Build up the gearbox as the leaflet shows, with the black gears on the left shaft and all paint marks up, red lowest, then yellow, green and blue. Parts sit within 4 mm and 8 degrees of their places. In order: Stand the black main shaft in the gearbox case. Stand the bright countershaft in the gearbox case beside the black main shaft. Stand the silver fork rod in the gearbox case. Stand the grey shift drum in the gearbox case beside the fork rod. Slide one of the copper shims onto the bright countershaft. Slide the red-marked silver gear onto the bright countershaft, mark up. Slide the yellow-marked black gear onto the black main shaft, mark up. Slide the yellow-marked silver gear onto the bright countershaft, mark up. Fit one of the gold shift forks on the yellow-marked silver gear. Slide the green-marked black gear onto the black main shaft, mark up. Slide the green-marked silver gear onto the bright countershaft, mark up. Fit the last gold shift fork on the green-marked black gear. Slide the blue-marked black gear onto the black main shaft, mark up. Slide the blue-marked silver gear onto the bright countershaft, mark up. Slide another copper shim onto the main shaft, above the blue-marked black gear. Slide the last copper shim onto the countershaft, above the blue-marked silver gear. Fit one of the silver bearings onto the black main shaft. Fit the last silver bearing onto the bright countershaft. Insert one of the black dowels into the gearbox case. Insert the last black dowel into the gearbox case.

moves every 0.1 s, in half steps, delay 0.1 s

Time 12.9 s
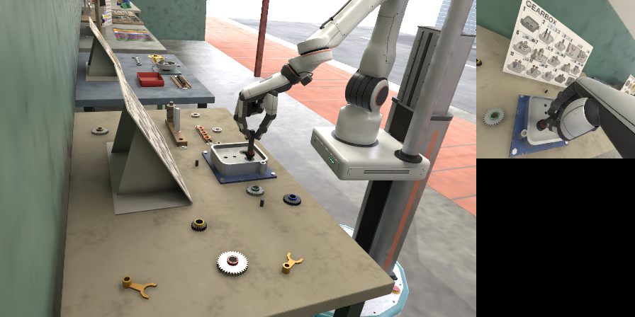C527 R524605499498600500401498515006t522552676i534579678m508580678r486561580l469559572e628489554

hold
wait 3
R501502502t500505499i499497499m500497499
Rt500499500i500499500m500499500
Ri500501500m500501500
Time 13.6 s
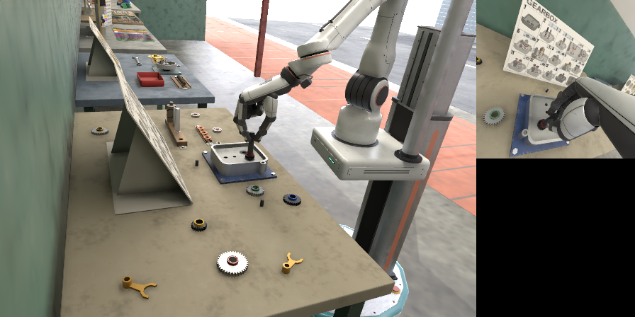C527 R524607499498600500401498515006t522552676i534579678m508580678r486561580l469559572e627489553

Rt500499500i500502500m500502500
Rt500499500i500503500m500503500
Rt500498500i500503500m500504500
Rt500491500i500511500m500510500r500500504l501498505
Rt500488500i500513500m500513500r500499506l500498505
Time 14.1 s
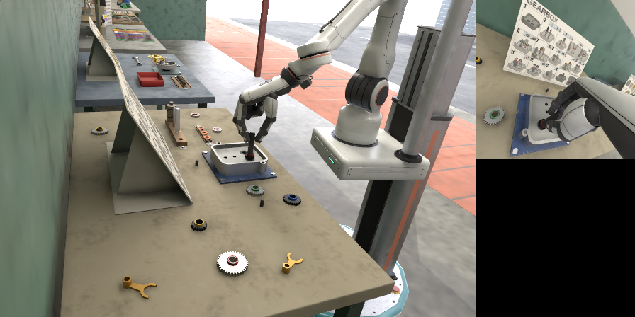C527 R524607499498600500401498515011t521549676i534582678m508582678r486561580l469559572e627489553

Rt500491500r500495507l501497508
Rr500497507l500499505
Rr500501505l500500504
Rm501500500r500501505l501500502
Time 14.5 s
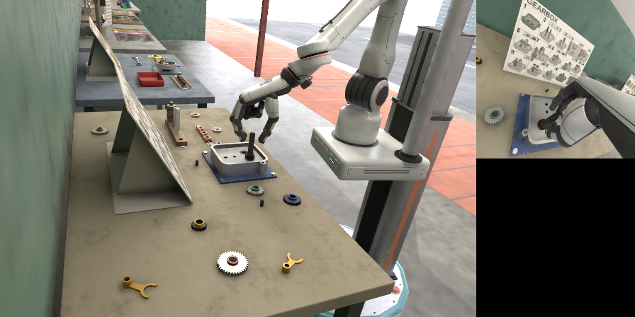C527 R524607499498600500401498515035t521538676i534595678m508595678r486557587l469556579e627489553

R501490502r500500503l501500502
R501476502r500499502l501500502
R494454506r500499502l500500502
R482436515l500499502
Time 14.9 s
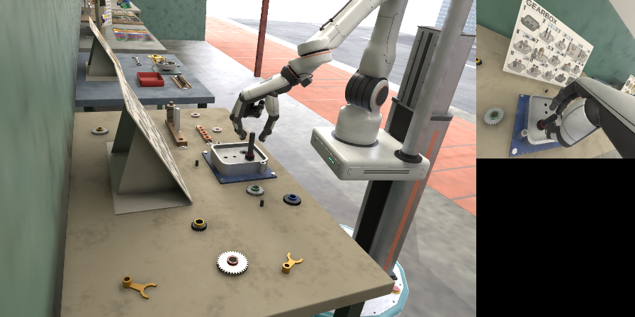C527 R524605499498600500401498515036t521538676i534595678m509595678r486558592l470556582e628489554

R463432529500502500500
R442440547l501499501
R424460562
R415480568500502500500
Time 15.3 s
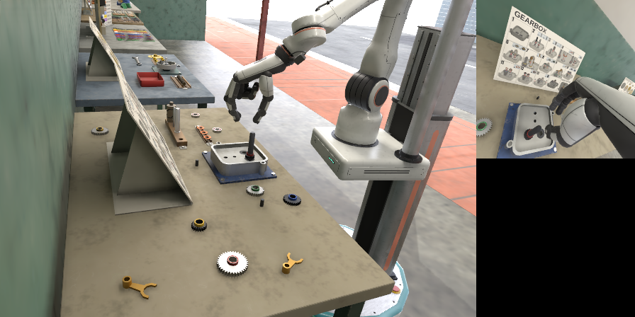C527 R518593503498600500401498516036t521538676i534595678m509595678r486557594l469556584e632489555

R413498569
R413506569502502499500
R413508569
R415508568
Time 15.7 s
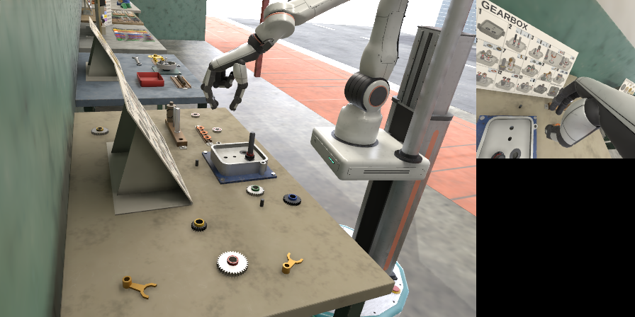C527 R498590519500600499401500517036t521538676i534595678m509595678r486557594l470555585e622489549

R414510571501504504500
R415510568
R415510568
R415512568501502502500
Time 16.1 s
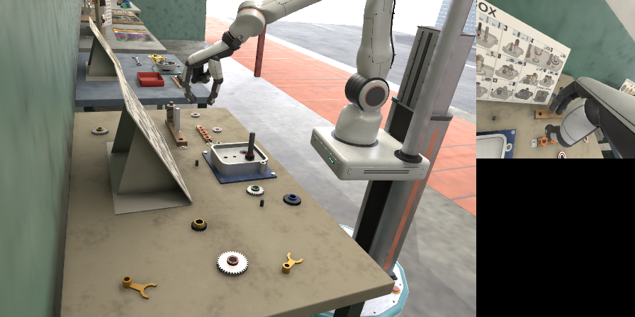C527 R479592533501600499402501518036t521538676i534595678m509595678r486557594l470555585e607490547

R424518563
R441528549
R459532535501502504500
R482532515
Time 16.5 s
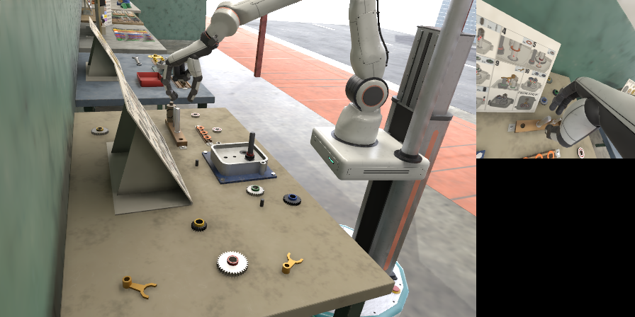C527 R463596546502600499402502518036t521538676i534595678m509595678r486557594l470555585e592494548

R497524503
hold
R504502499
hold
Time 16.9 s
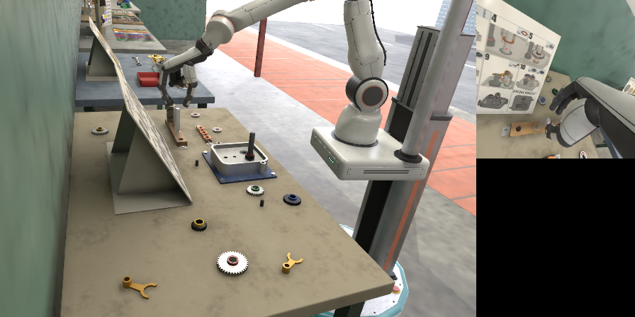C527 R460601548501600499402501519036t521538676i534595678m509595678r486557594l470555585e588495549

hold
hold
hold
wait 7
R503512497
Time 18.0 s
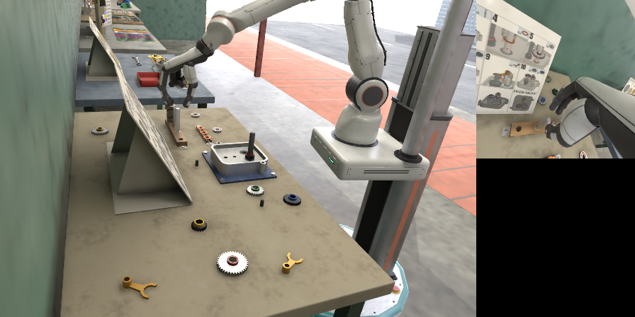C527 R460601548500600499402500519036t521538676i534595678m509595678r486557594l470555585e588495549

R504526494502500499500
R505534496
R502530499
R503524501
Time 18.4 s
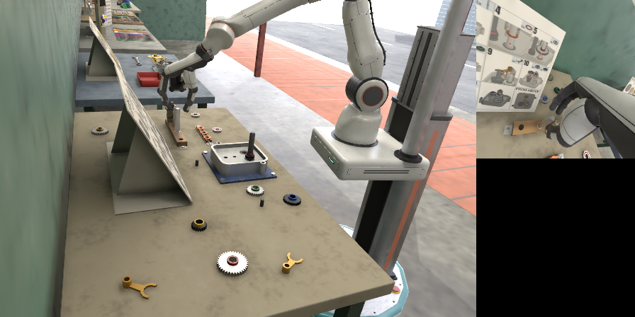C527 R461606547501600500402500519036t521538676i534595678m509595678r486557594l470555585e586496548

R503516501
hold
hold
hold
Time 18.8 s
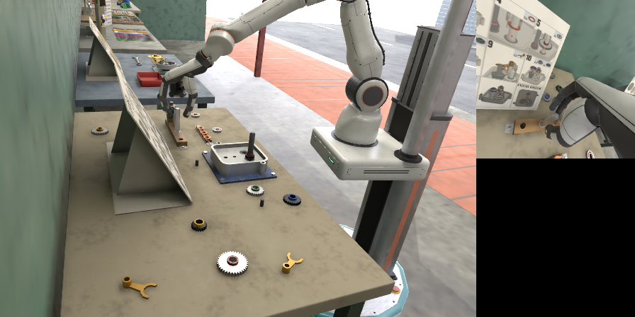C527 R461610547501600500402501519036t521538676i534595678m509595678r486557594l470555585e585497548

hold
Rt500502500i500497500m500498500
Rt500504500i500495500m500495500
Rt500504500i500495500
Rt500504500i500495500m500495500
Rt500504500i500495500m500495500
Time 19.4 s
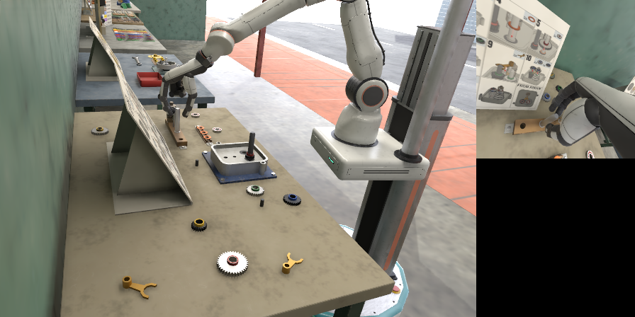C527 R461610547500600500402500519029t521541676i534591678m509591678r486557594l470555585e585497548

Ri500495500m500495500
Rt500503500i500495500m500495500
Rt500504500i500495500m500495500
Ri500495500m500495500
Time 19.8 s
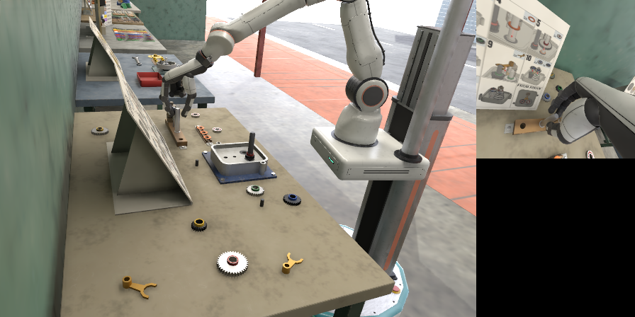C527 R461610547500600500402500519019t522545676i534585678m509585678r486557594l470555585e585497548

Rt500504500i500495500m500495500
Rt500504500i500494500m500495500
Rt500501500i500494500m500495500
Rt500502499i499498499m500499499
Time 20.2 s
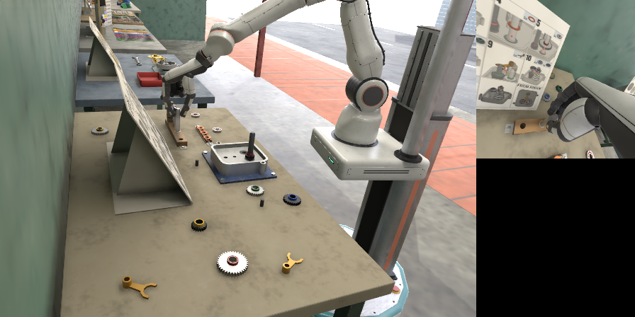C527 R461610547500600500402500519010t522549677i534579679m509580678r486557594l470555585e585497548

Rt500507498i499498498m499498498r500501497l500501498
Rt501513496i499497498m499497497r500500496l501500496
Rt501513496i499495498m499495498r500500496l501501496
Ri499494498r500500496l501501496
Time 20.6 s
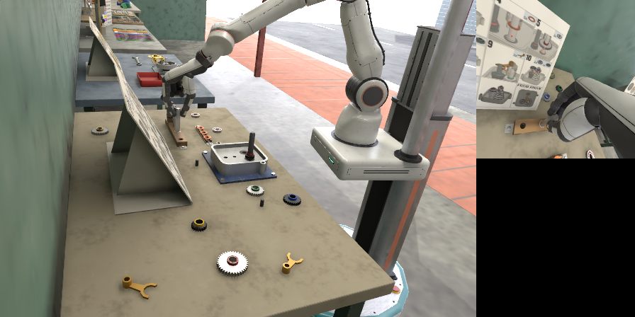C527 R461610547501600500402500519008t521550676i534578678m509579677r486557592l470556583e585497548

Rm500494498r500500496l501501496
R502494499r500500496
R502482499t501510497i498494498r500501496l500501497
R502468499r499501496l500501497
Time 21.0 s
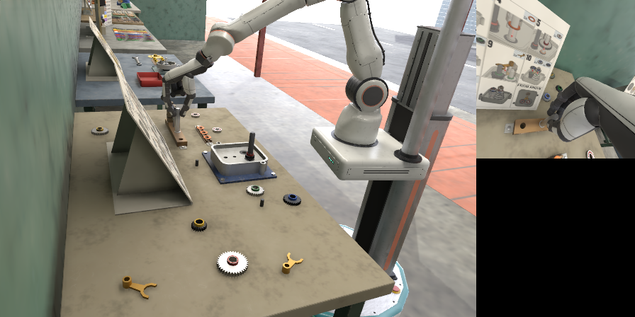C527 R461610547500600500402500519006t522551676i534578678m509579678r486557587l471557578e585497548

R502458499
R508456497r499501496l500501497
R528460484
R551462468
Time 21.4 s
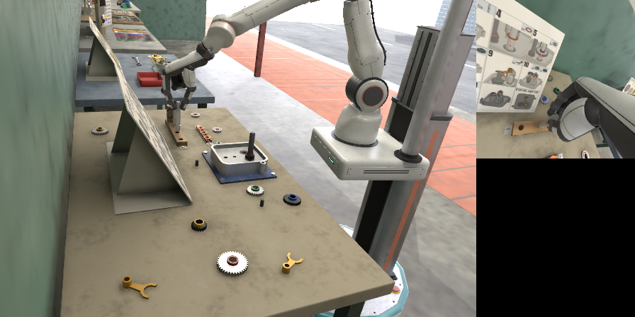C527 R461603547500600500402500519006t522551676i534578678m509578678r486558583l470558574e588495548

R571472455r500502499l500501499
R583482447
R590490442
R588492443t500510497r500502499
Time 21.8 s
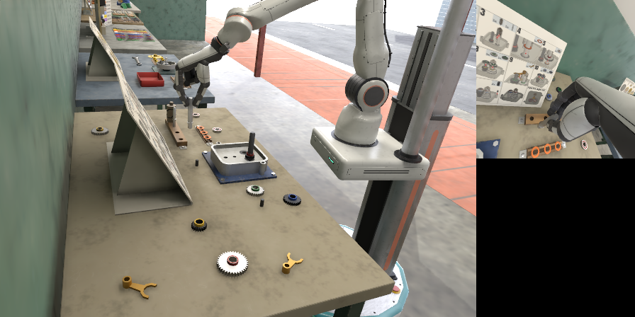C527 R475597538499600501402499519006t522551676i534578678m509578678r486560580l469559573e602491547

R588492443
R588492443499498496500
R590492442
R588492443
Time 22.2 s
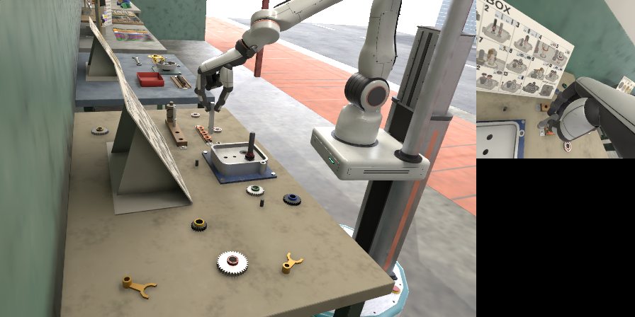C527 R493595526499600501402499519006t522551676i534578678m509578678r486561580l469560572e618489548

R585494444
R583498447
R571506455
R556516464499498496500
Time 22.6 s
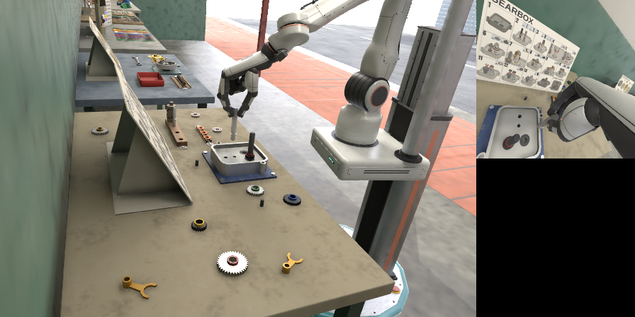C527 R512594514499600501402499519006t522551676i534578678m509578678r486561580l469560572e631489554

R533526478
R516526490
R506516498
hold
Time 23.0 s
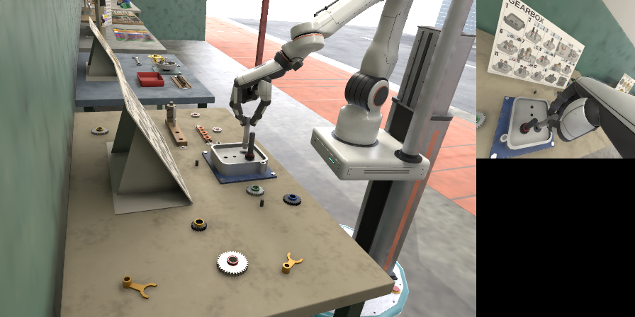C527 R520599508500600501402499518006t522551676i534578678m509578678r486561580l469560572e632489556

R501498502499500498500
R500498500
hold
hold
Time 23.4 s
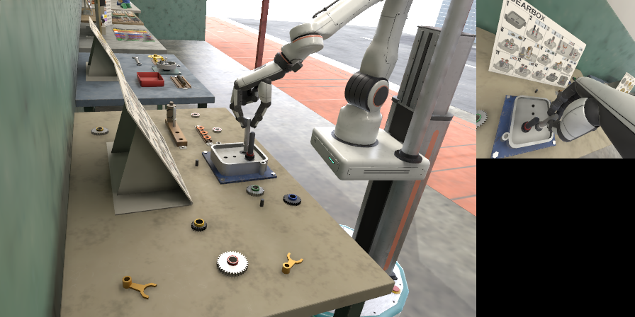C527 R520599508501600501402500518006t522551676i534578678m509578678r486561580l469560572e632489555

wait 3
R499502504
R499504504501500502500
R500506506501500504500
R499506504501500504500
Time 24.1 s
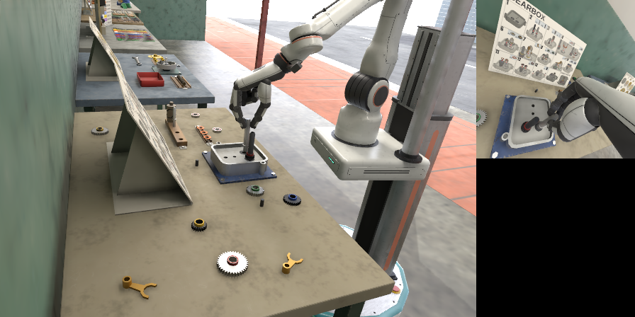C527 R520600509500600501402500518006t522551676i534578678m509578678r486561580l469560572e632489555

R499506503
R501508502
R501508502
R501508502
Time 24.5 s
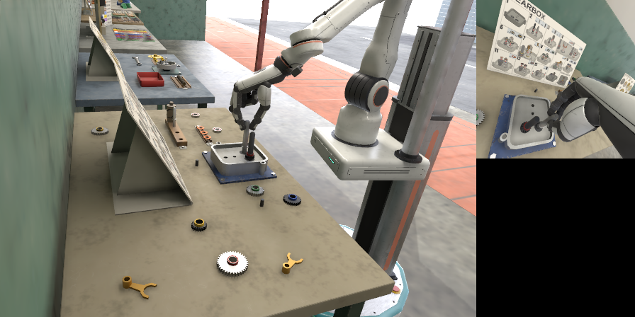C527 R520602509499600502402498518006t522551676i534578678m509578678r486561580l469560572e631489555

hold
hold
hold
hold
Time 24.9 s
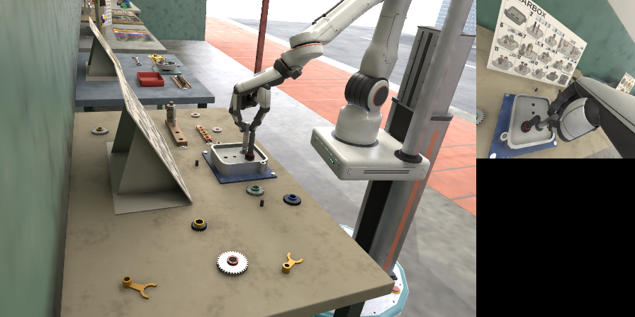C527 R520603509499600502402498518006t522551676i534578678m509578678r486561580l469560572e630489555

hold
R499498503
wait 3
R500506500
R500514500
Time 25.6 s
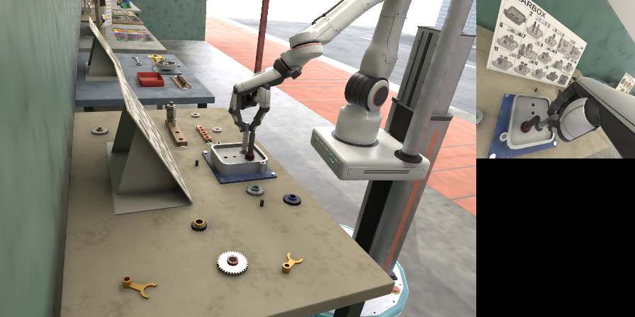C527 R519603509499600502402498518006t522551676i534578678m509578678r486561580l469560572e630489555

R501518502
R501514502
hold
hold
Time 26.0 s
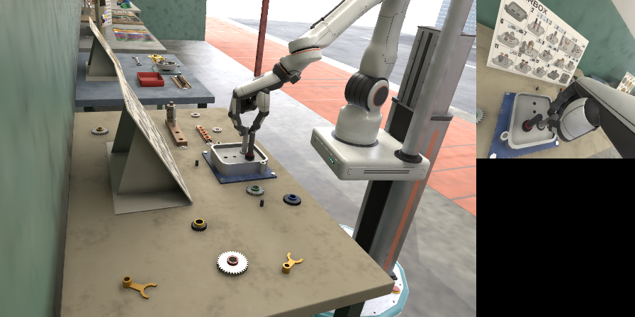C527 R519607509499600502402498518006t522551676i534578678m509578678r486561580l469560572e628489553

R501502502
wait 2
Rt500505499i499497499m500497499
Rt500499500i500499500m500499500
Ri500501500m500501500
Rt500499500i500502500m500502500
Rt500499500i500503500m500503500
Rt500498500i500503500m500504500
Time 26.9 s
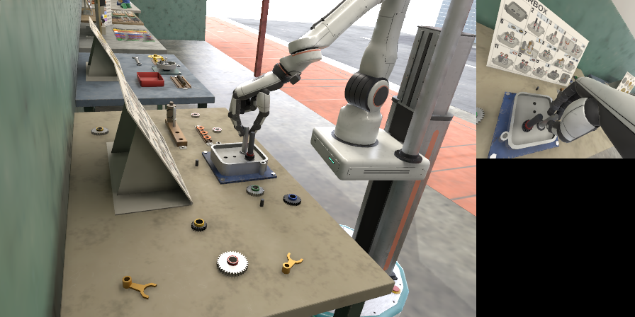C527 R519607509499600502402498518009t522549676i534579678m509579678r486561580l469560572e628489553

Rt500490500i500510499m500512500r500497504l501497503
Rt500487500i500514500m500514500r500496505l500498504
Rt500490500r500497509l501497508
Rt500497500r500500506l500500505
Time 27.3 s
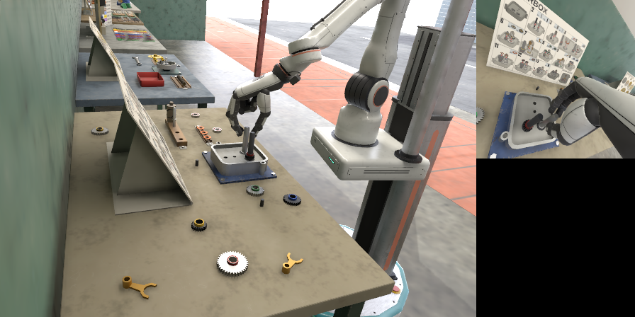C527 R519607509499600502402498518022t521543676i534586678m509587678r486559582l469558574e628489553

Rt500501500r500500504l501499503
Rr500500503l500500502
R501492502r500499504l500500502
R499478503l500500502
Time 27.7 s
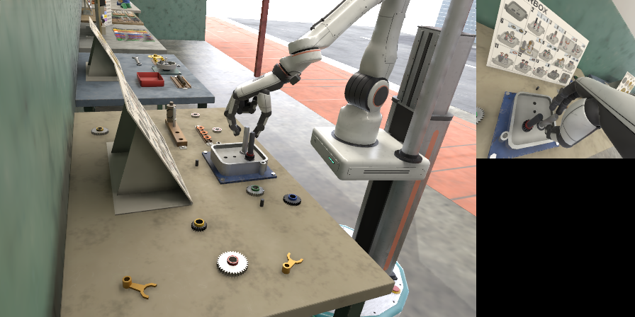C527 R519607509499600502402498518036t521537676i534595678m509595678r486557590l469556581e628489553

R494460506500506500500r500500503l501500502
R485442513499516498500l501500502
R479440518497522499500l501500502
R475454521497524499500l500499501
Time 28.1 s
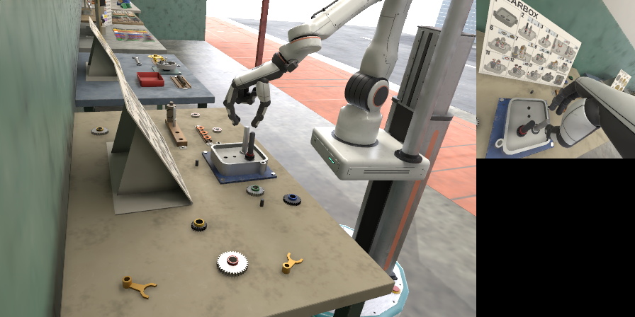C527 R517597511499600501403499525036t521538676i534595678m509595678r486557594l470556583e631489555

R479478518499520498500l500499501
R487502511501514497500
R494514506
R499510503500502500500
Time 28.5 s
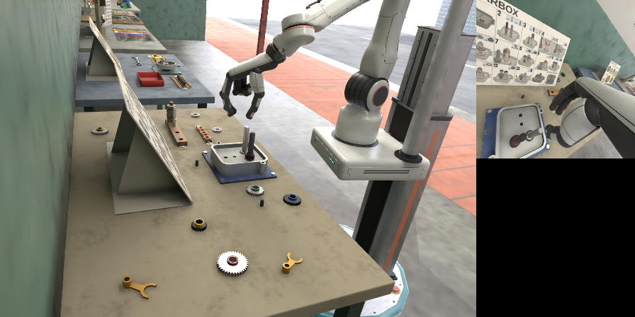C527 R514594514500600500407500537036t521538676i534595678m509595678r486557594l469555585e629489553

R501500502
hold
hold
Rt500499501i500503501m500499500
Rt499488503i498516503m499490495
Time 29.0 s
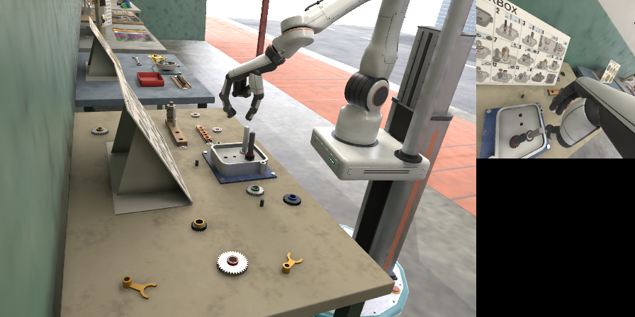C527 R513595514500600500408500538036t521538676i534595678m509595678r486557594l469555585e628489553

Rt499469503i494529503m498473469
Rt500460500i490543498m499471446
Rt501461496i492533496m502482442
Rt501475495i493522495m502494461
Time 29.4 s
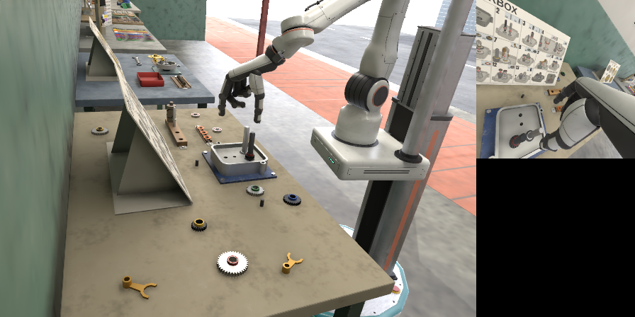C527 R513595514500600500408500538066t520510680i528626681m507568646r486557594l469555585e628489553

Ri497509497m501499484
Rt500495499m500498493
Rm500499497
hold
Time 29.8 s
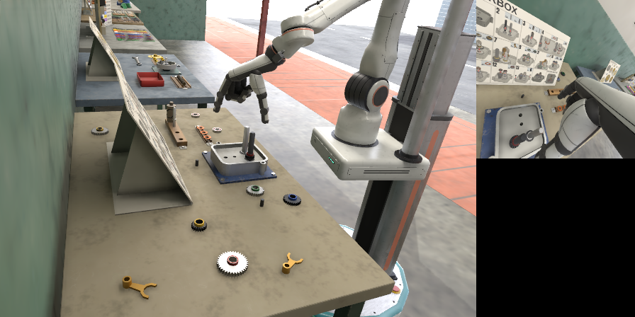C527 R513595514500600500408500538100t521484675i522648676m509562607r486557594l469555585e628489553

hold
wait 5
R489486510t500506502i499495502
R476474523500502500500t500511501i499486502
R455478541500504500500t500515501i499482502
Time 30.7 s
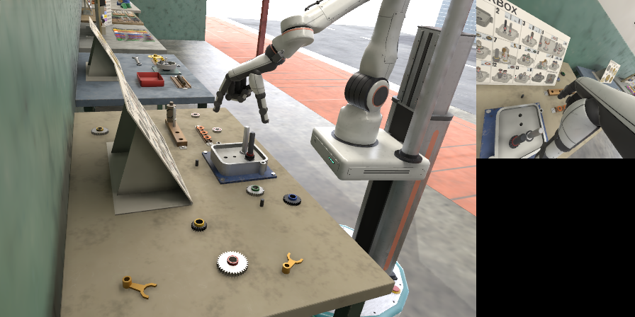C527 R513594514500600500407500538098t521485675i522647676m509562606r486557594l469555585e628489553

R436492555500506500500t500512500i500487500
R422504564500506500500t500511500i500490500
R421508567501506502500t500512500i500489500
R421510567501506504500t500513500i500488500
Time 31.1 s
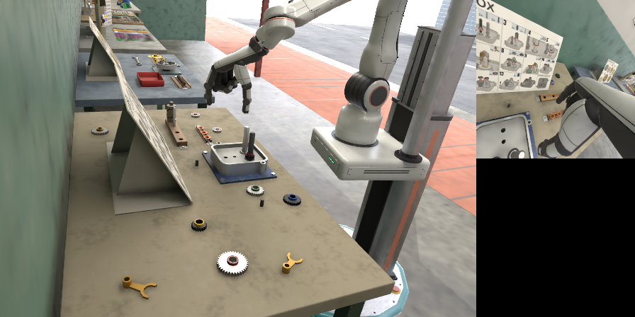C527 R500592525501600500409501541072t521502677i521628678m509562605r486557594l469555585e621489549

R421508567501508504500t500511500i500489500
R421508567501508504500t500510500i500488500
R423508566501506504500t500510500i500488500
R423508566503506503500t500510500i500488500
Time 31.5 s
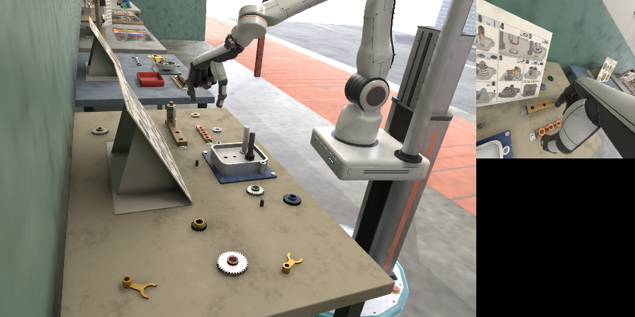C527 R483594539501600499411502546050t521516677i521613678m509562605r486557594l469555585e607490547

R423508566503506503500t500510500i500487500
R421512567501506504500t500510500i500487500
R428514562501506504500t500510500i500493500
R441522551501506504500t500511500i500494500
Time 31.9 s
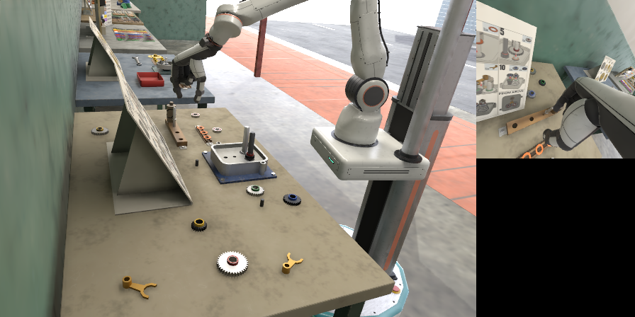C527 R466596553502600499413502549030t521529677i521597678m509561605r486557594l469555585e592494547

R456530538t500502500i500498500
R477532520501502504500t500502499i500492499m500500499r500500499l501500499
R492526507t500501500i500498500m500501500r499500500l501500500
R500514500t500505500
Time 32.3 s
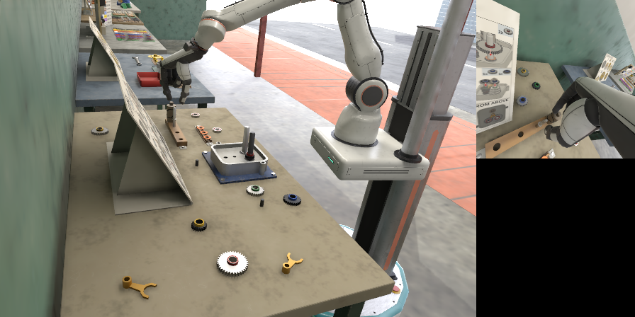C527 R456603562501600499414502551020t521536677i522592678m509561605r486557594l470555584e582498549

Rm500500501
Rt500501500i500499500
Rt500502500i500500499
hold
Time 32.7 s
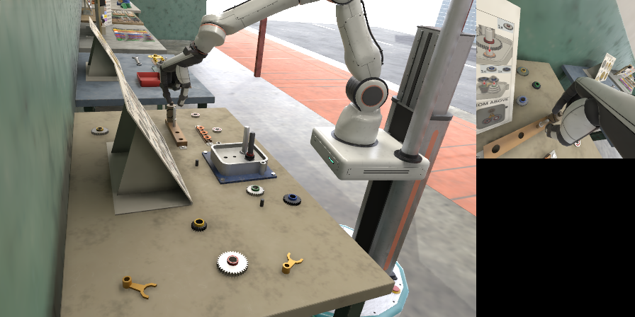C527 R455604562500600500414500551015t522540677i522591678m509562606r485557594l470555585e581498549

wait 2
Ri499501501
hold
R503500501
R503510497500502500500
R504524494
R503532495
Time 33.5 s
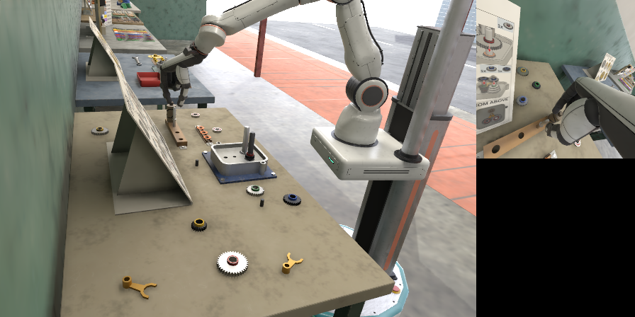C527 R455605562500600500414500552014t522542677i521592679m509562606r485557594l470555585e581499549

R502530499
R502524499
R503518501
R503508501
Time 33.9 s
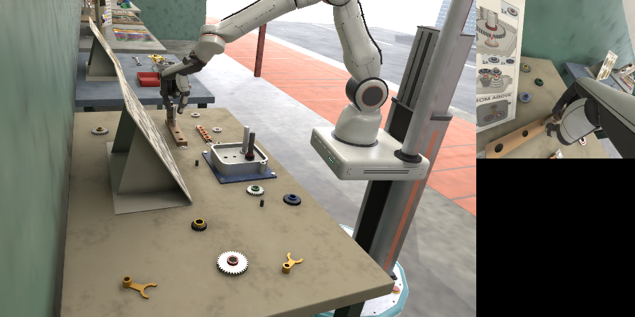C527 R456612561500600500415500552014t522542677i521592679m509562606r485557594l470555585e578500549

hold
hold
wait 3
Rt500505500i501493500
hold
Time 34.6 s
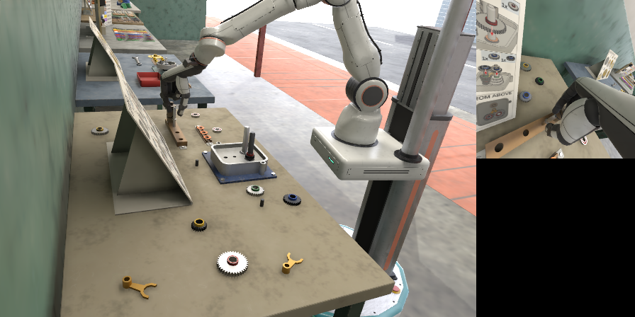C527 R456613561500600500415500552014t522542677i521592679m509562606r485557594l470555585e578500549

Rt500505500i501493500
Rt500504500i501493500
Rt500504500i501494500
Rt500504500i501493500
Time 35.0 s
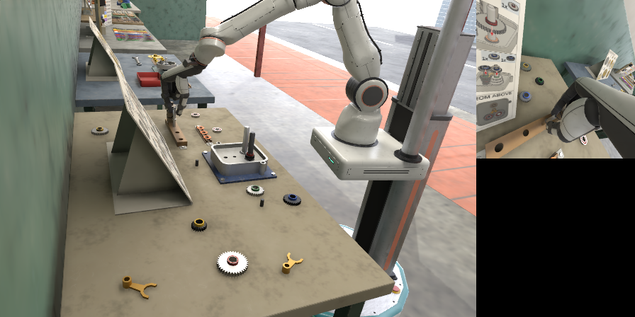C527 R456613561500600500415500552004t522547677i523583679m509562606r485557594l470555585e578500549

Rt499505500i500493500
Rt499502500i500497500
R502498499t500506498i501492497m500500499r500500499l500500499
Rt502513495i503486494m500500496r500500496l500500497
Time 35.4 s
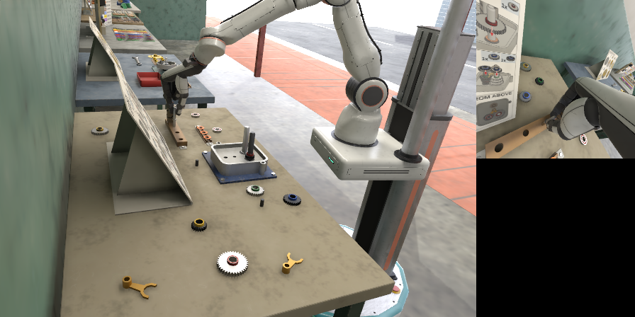C527 R456613561500600500415500552000t521550677i523578680m509562606r485557594l470555585e578500549

Rt502520493i503481492m500499495l501501496
Rm500500495r500500496
Rt502517495i503483494m500500495r500500496l501501496
Rt502511497i502489496m500500495r500501496
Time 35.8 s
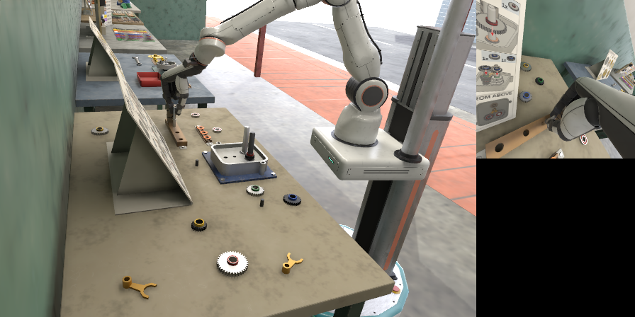C527 R456613561500600500415500552000t521551676i523577678m509561601r486557590l470556581e578500549

Rt501508498i501492497m500500496r500501496l501501497
Ri501491497m500500496r500501496l500501497
R503490501m500500496r500501496l500501497
R503476501m500500496r500501496l500501497
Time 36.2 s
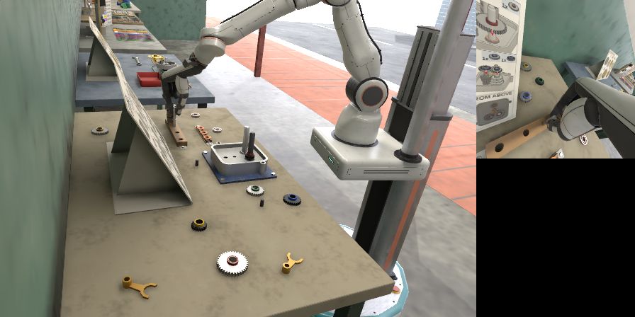C527 R456613561500600500415500552000t521551676i523577678m509562595r486558585l470557577e578500549

R502464499m500501496r500501497l500501497
R502460499
R513460489500502500500m500502498r499502498l500501498
R532462468500504500500
